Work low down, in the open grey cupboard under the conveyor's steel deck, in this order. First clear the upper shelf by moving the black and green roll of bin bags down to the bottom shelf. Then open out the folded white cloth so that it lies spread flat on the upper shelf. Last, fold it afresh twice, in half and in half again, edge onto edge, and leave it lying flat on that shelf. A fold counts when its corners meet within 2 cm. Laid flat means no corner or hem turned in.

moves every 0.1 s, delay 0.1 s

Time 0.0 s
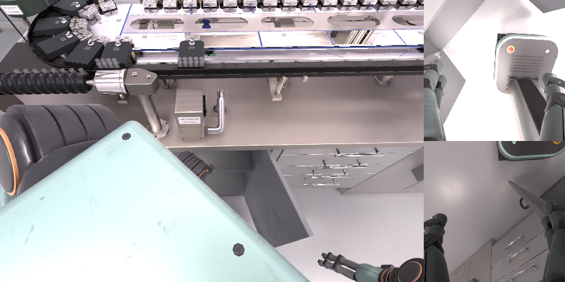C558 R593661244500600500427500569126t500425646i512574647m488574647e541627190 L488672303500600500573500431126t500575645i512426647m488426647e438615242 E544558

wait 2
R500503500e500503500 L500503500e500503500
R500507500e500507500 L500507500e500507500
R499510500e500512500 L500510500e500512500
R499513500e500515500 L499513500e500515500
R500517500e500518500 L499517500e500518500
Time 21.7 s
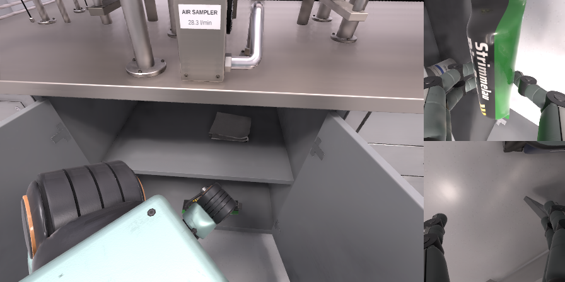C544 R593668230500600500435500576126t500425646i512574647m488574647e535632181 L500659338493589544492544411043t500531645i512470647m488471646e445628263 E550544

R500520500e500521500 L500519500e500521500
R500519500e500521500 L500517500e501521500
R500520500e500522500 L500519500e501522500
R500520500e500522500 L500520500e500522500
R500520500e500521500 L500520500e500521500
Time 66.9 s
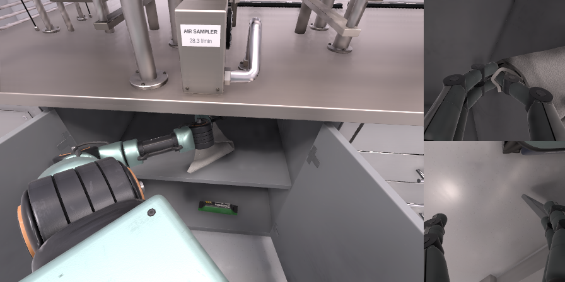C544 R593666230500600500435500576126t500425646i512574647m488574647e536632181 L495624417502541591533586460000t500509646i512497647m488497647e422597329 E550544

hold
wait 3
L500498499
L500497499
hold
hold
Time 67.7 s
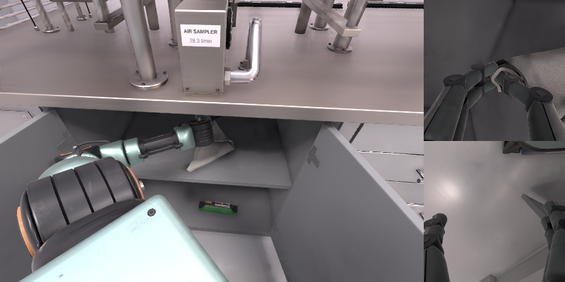C544 R593666230500600500435500576126t500425646i512574647m488574647e535632181 L495624418502542591533586460000t500509646i512497647m488497647e423596329 E550544

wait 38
L507489490502503496500
L513479482504505492500
L516474478506506491500
L516475479506506491500
L518477478505507491500
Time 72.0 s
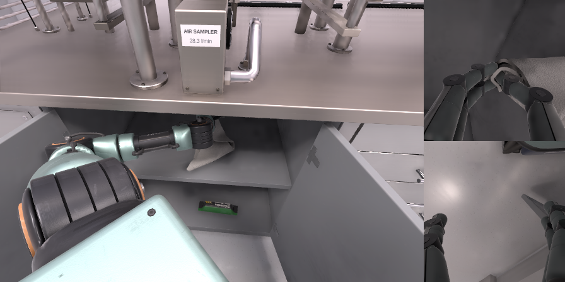C544 R593666230500600500435500576126t500425646i512574647m488574647e536632181 L499617413511536593538585462000t500509646i512497647m488497647e419590331 E550544

L519478477505507491500
L520480476503507492500
L520482475501507493500
L522482474500507494500
L523484474500507493500
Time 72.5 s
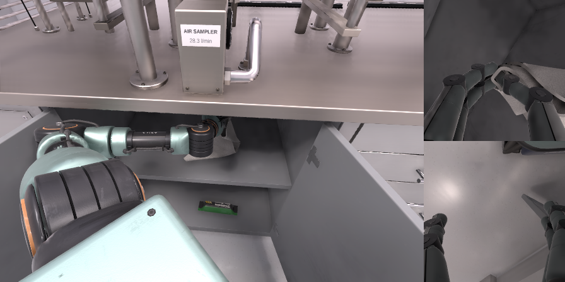C544 R593666230500600500435500576126t500425646i512574647m488574647e535632181 L511606399529527592546580462000t500509646i512497647m488497647e416583333 E550544

L523485474500507493500
L521486474500507494500
L513491483500504496500
L505496494
hold
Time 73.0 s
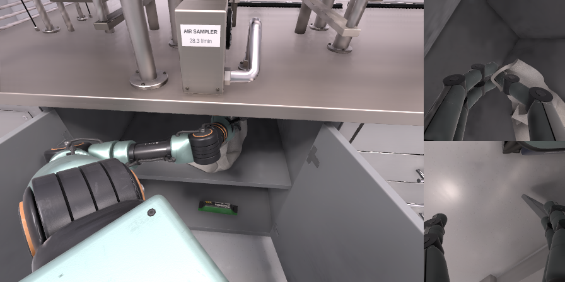C544 R593666230500600500435500576126t500425646i512574647m488574647e535632182 L520600389539525588549576457000t500509646i512497647m488497647e419594328 E550544

L500499500500501500500
hold
hold
hold
hold
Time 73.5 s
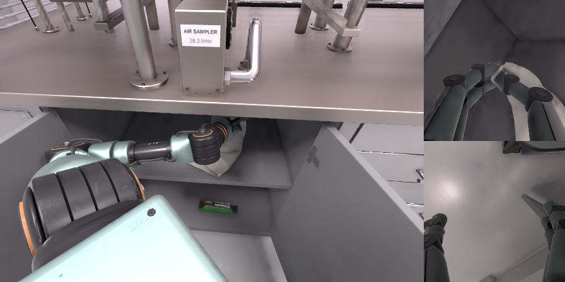C544 R593666230500600500435500576126t500425646i512574647m488574647e536632181 L521600389540525588549575456000t500509646i512497647m488497647e419593329 E550544

hold
hold
hold
hold
hold
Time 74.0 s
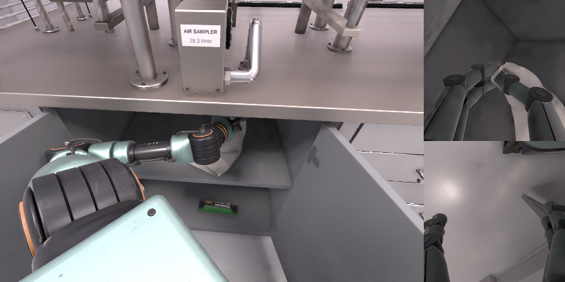C544 R593666230500600500435500576126t500425646i512574647m488574647e536632181 L521600389540525588549575456000t500509646i512497647m488497647e419593329 E550544

hold
hold
hold
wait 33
L506509491497503499500
L513519484494505499500
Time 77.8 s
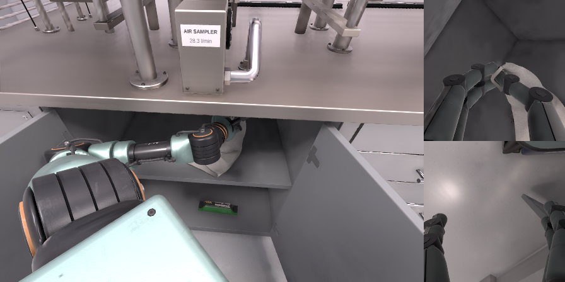C544 R593666230500600500435500576126t500425646i512574647m488574647e536632181 L521600389540525588549575456000t500509646i512497647m488497647e419593329 E550544

L516524480493507498500
L516523480494507498500
L515524480493508498500
L516524480493508498500
L517523481493508498500
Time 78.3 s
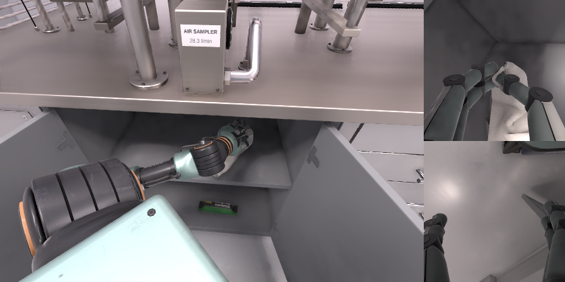C544 R593666230500600500435500576126t500425646i512574647m488574647e536632182 L528612380550533580546568443000t500509646i512497647m488497647e424610315 E550544

L518524482493507499500
L519523483495505499500
L520522483497504499500
L521523484497503500500
L522522485498502500500
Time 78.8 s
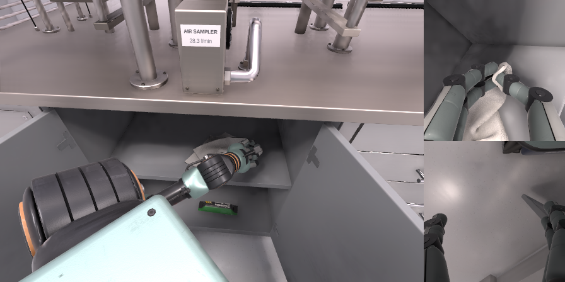C544 R593666230500600500435500576126t500425646i512574647m488574647e535632182 L538625370559539571541561432000t500509646i512497647m488498647e435624296 E550544

L523522485498502500500
L522522485498502500500
L522522486497503500500
L521521486
L513512491
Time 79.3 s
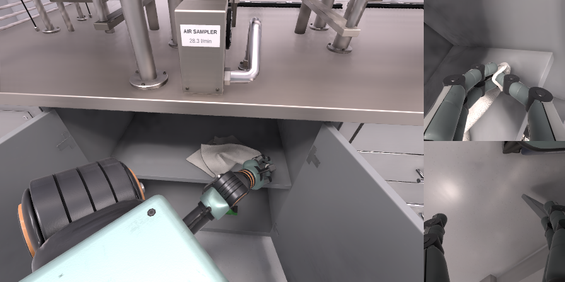C544 R593666230500600500435500576126t500425646i512574647m488574647e535632182 L550637363561542567538558428000t500509646i512497647m488498647e453631277 E550544

L505504496499501499500
hold
L499499500
hold
hold
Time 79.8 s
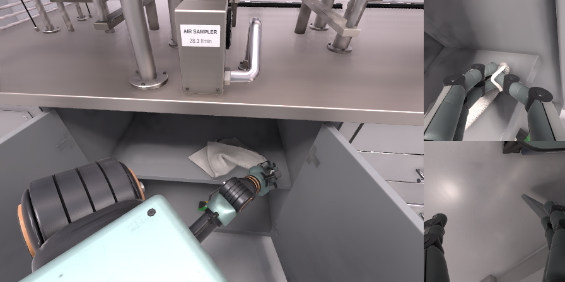C544 R593666230500600500435500576126t500425646i512574647m488574647e535632182 L554640361563543565537557427000t500509646i512497647m488498647e457632273 E550544

hold
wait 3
L499499515497496498500
L497499531494493497500
L497498540492491496500
L497498538492491495500
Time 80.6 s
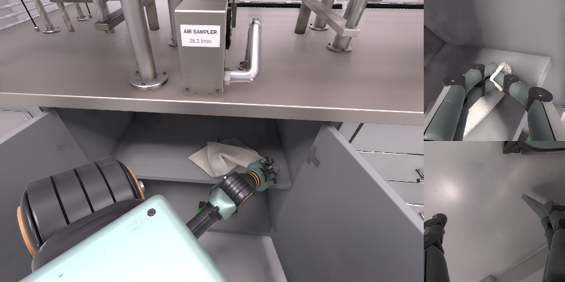C544 R593666231500600500435500576126t500425646i512574647m488574647e535632182 L553640367560544566542553427000t500509646i512497647m488498647e457632280 E550544

L497498538492490495500
L497499537492491495500
L497498538492491495500
L497498538492491496500
L497498538492491496500
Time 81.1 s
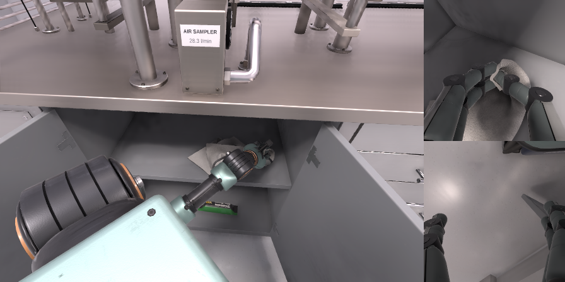C544 R593666230500600500435500576126t500425646i512574647m488574647e535632181 L551640387554549569558538428000t500509646i512497647m488497647e458629301 E550544

L497498538492491495500
L498499537493491495500
L500499536493491496500
L503499536493492496500
L505500535495493495500
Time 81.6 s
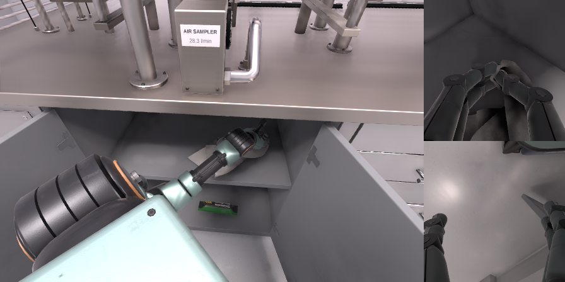C544 R593666230500600500435500576126t500425646i512574647m488574647e535632181 L550640407547555570572523434000t500509646i512497647m488497647e464623316 E550544

L508501535497493495500
L511502535499494495500
L514502534500495495500
L515503534500496495500
L516503534500496495500
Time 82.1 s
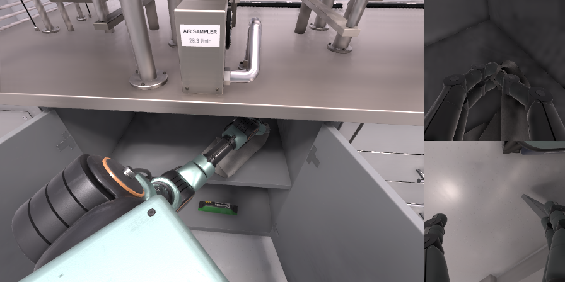C544 R593666230500600500435500576126t500425646i512574647m488574647e535632181 L555642426544555572580512442000t500509646i512497647m488497647e476617325 E550544

L516503533501496495500
L515502531501496495500
L514502528500496495500
L510501520500497497500
L505500508
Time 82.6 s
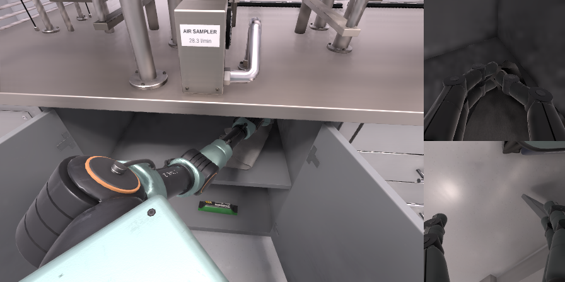C544 R593666230500600500435500576126t500425646i512574647m488574647e535632181 L563644443543550575585505447000t500509646i512497647m488497647e492604335 E550544

hold
hold
hold
L499497499
Lt500484491i500511493m500510493
L499496500t500504498i500491499m500490499
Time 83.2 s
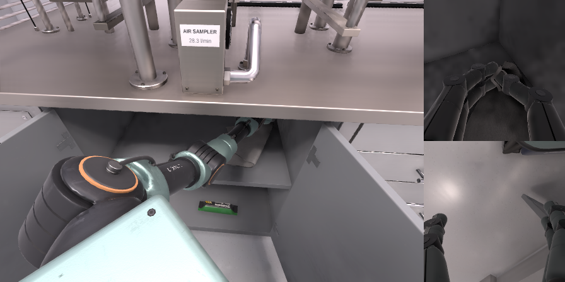C544 R593666230500600500435500576126t500425646i512574647m488574647e535632181 L564644445543550575585504448000t500509646i512497647m488497647e495601336 E550544

L500496500t500521500i500477500m500476500
L500495500t500524501i500471500
L500494499t500523501i500475500m500477500
L499486499t500511500i500487500m500486500
L499476499t500504500m500492500
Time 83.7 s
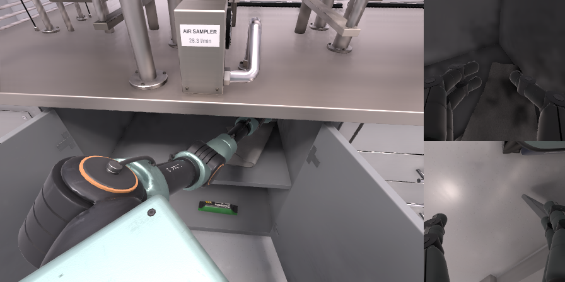C544 R593666230500600500435500576126t500425646i512574647m488574647e535632181 L564642445543550575586504448045t500532646i512469647m488472647e495601336 E550544

L496471496i500499500
L491472492500499500500
L482477483500497500500
L475483475501496500500
L467488467501495500500
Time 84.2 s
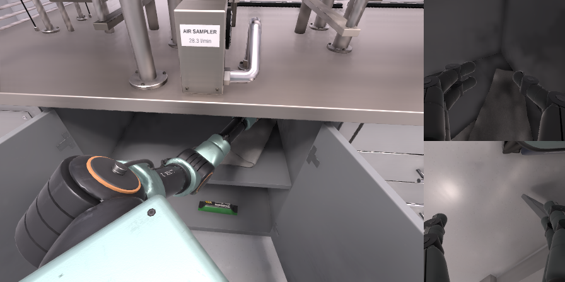C544 R593666230500600500435500576126t500425646i512574647m488574647e535632181 L559630440541550576587504451050t500534646i512467647m488467647e488606334 E550544

L462489462501494500500
L459489459501494501500
L459489460501494501500
L459489460500494500500
L459489459500494500500
